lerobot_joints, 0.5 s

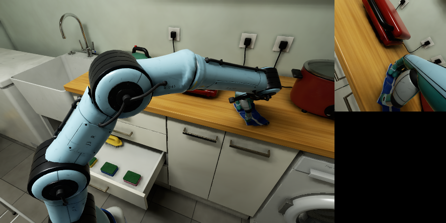R joints 89 13 21 75 41 51 -96, 367 -733 514, -6 -26 -96, 94 -33 3, 64, tips 17 15 148, 25 96 149, 5 97 149, -15 98 144, -33 100 130. Camera -63 -197 1000, 73 -29 -62, -38 -92 -2
{"j1.pos": 89.1, "j2.pos": 12.8, "j3.pos": 20.6, "j4.pos": 74.9, "j5.pos": 41.3, "j6.pos": 50.6, "j7.pos": -95.7, "grip.pos": 56, "thumb_x.pos": 17.4, "thumb_y.pos": 14.8, "thumb_z.pos": 147.6, "index_x.pos": 24.8, "index_y.pos": 96.5, "index_z.pos": 148.8, "middle_x.pos": 4.7, "middle_y.pos": 96.7, "middle_z.pos": 148.9, "ring_x.pos": -14.7, "ring_y.pos": 97.8, "ring_z.pos": 144.5, "little_x.pos": -33.0, "little_y.pos": 100.4, "little_z.pos": 130.1}

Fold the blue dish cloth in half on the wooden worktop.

{"j1.pos": 88.8, "j2.pos": 13.1, "j3.pos": 21.0, "j4.pos": 75.0, "j5.pos": 40.9, "j6.pos": 50.1, "j7.pos": -96.3, "grip.pos": 56, "thumb_x.pos": 17.5, "thumb_y.pos": 14.6, "thumb_z.pos": 147.6, "index_x.pos": 24.8, "index_y.pos": 96.7, "index_z.pos": 148.8, "middle_x.pos": 4.7, "middle_y.pos": 96.8, "middle_z.pos": 148.9, "ring_x.pos": -14.7, "ring_y.pos": 98.1, "ring_z.pos": 144.5, "little_x.pos": -32.9, "little_y.pos": 99.9, "little_z.pos": 130.1}
